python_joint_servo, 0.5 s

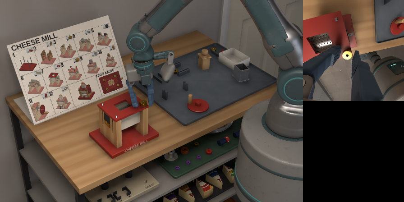R joints -42 28 113 -3 44 -109, 386 305 155, -5 -9 -99, -45 -89 11, 35. Torso joints 269. Base. Camera -759 1073 1165, 67 -46 -59, -56 -83 1
arm.servo_j([-0.728, 0.494, 1.981, -0.054, 0.765, -1.906])
arm.gripper.move(0.035)
torso.move(0.269)
base.move(0.000, 0.000, 0.000)

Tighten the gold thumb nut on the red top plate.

arm.servo_j([-0.744, 0.488, 1.989, -0.129, 0.724, -2.446])
